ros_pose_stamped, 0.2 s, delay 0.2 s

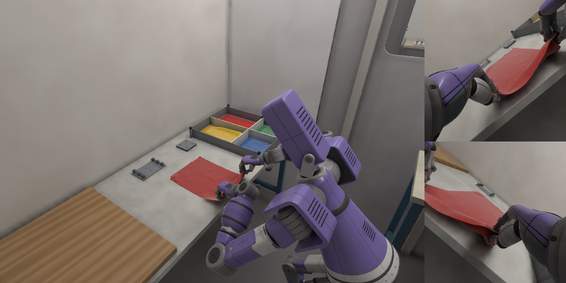R 494 -193 853, 31 6 -95, 93 18 32, 0, tips 16 43 123, 21 55 125, 4 50 125, -13 48 121. L 475 25 852, 31 -6 -95, -93 18 -32, 0, tips 13 -41 125, 20 -50 125, 4 -51 126, -13 -47 121. Base. Camera -65 814 1760, 52 -68 -52, -80 -60 -2
right_pose: {position: {x: 0.4938, y: -0.1925, z: 0.8528}, orientation: {x: 0.627, y: 0.762, z: 0.124, w: 0.103}}
right_gripper: {position: 0.0000}
right_thumb: {thumb_x: 0.0159, thumb_y: 0.0435, thumb_z: 0.1226}
right_index: {index_x: 0.0208, index_y: 0.0553, index_z: 0.1251}
right_middle: {middle_x: 0.0041, middle_y: 0.0497, middle_z: 0.1254}
right_ring: {ring_x: -0.0125, ring_y: 0.0476, ring_z: 0.1214}
left_pose: {position: {x: 0.4754, y: 0.0250, z: 0.8515}, orientation: {x: -0.628, y: 0.761, z: -0.122, w: 0.103}}
left_gripper: {position: 0.0000}
left_thumb: {thumb_x: 0.0133, thumb_y: -0.0411, thumb_z: 0.1247}
left_index: {index_x: 0.0200, index_y: -0.0501, index_z: 0.1255}
left_middle: {middle_x: 0.0040, middle_y: -0.0507, middle_z: 0.1263}
left_ring: {ring_x: -0.0125, ring_y: -0.0466, ring_z: 0.1212}
base: {forward: 0.0000, left: 0.0000, turn_left: 0.000}

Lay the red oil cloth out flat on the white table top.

right_pose: {position: {x: 0.4896, y: -0.1931, z: 0.8505}, orientation: {x: 0.628, y: 0.762, z: 0.120, w: 0.102}}
right_thumb: {thumb_x: 0.0174, thumb_y: 0.0577, thumb_z: 0.1166}
right_index: {index_x: 0.0202, index_y: 0.0449, index_z: 0.1208}
right_middle: {middle_x: 0.0048, middle_y: 0.0450, middle_z: 0.1227}
left_pose: {position: {x: 0.4690, y: 0.0250, z: 0.8487}, orientation: {x: -0.629, y: 0.761, z: -0.121, w: 0.099}}
left_thumb: {thumb_x: 0.0172, thumb_y: -0.0634, thumb_z: 0.1159}
left_index: {index_x: 0.0195, index_y: -0.0365, index_z: 0.1200}
left_middle: {middle_x: 0.0047, middle_y: -0.0427, middle_z: 0.1223}
left_ring: {ring_x: -0.0125, ring_y: -0.0465, ring_z: 0.1212}
base: {forward: 0.0002, left: 0.0001, turn_left: 0.000}
